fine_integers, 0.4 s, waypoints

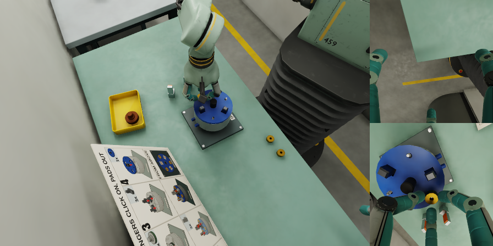R 457 -234 137, 0 0 -100, 24 -97 0, 25, tips 0 -20 147, 18 10 147, -18 10 146. L 487 304 217, 0 0 -100, 0 -100 0, 142, tips 0 82 147, 71 -41 147, -71 -41 147. Base. Camera 731 3 689, -28 -34 -90, -68 73 -6
45715,-23412,13694,-31192,-3718,26,2496,0,-2043,14658,1761,1034,14688,-1780,1035,14635,48656,30379,21735,-31407,-16,28,14210,0,8201,14657,7110,-4104,14653,-7109,-4104,14653,0,0,0

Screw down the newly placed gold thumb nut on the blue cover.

45765,-23425,13647,-25187,-18778,42,2341,0,-1835,14656,1553,884,14690,-1633,942,14633,48677,30400,21716,-31405,-20,2,14210,0,8202,14656,7110,-4104,14653,-7109,-4104,14653,-35,17,5
